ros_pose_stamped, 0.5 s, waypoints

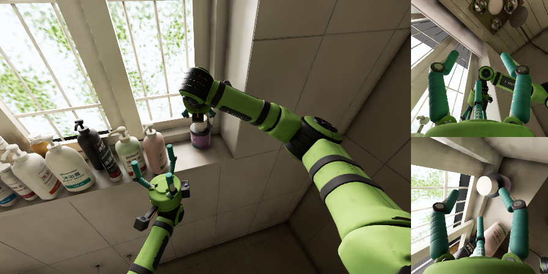R 650 -157 217, 68 -20 -70, -58 -73 -36, 80. L 410 0 255, 0 0 100, -93 -36 0, 84. Camera 131 -24 550, 73 -22 -65, -29 -96 0
right_pose: {position: {x: 0.6505, y: -0.1574, z: 0.2170}, orientation: {x: -0.848, y: 0.362, z: -0.383, w: 0.048}}
right_gripper: {position: 0.0799}
left_pose: {position: {x: 0.4098, y: 0.0000, z: 0.2547}, orientation: {x: 0.001, y: -0.001, z: 0.825, w: 0.566}}
left_gripper: {position: 0.0843}

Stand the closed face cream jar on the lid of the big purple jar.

right_pose: {position: {x: 0.6367, y: -0.1537, z: 0.2295}, orientation: {x: -0.849, y: 0.363, z: -0.380, w: 0.045}}
left_pose: {position: {x: 0.4100, y: 0.0000, z: 0.2547}, orientation: {x: 0.001, y: -0.001, z: 0.825, w: 0.566}}
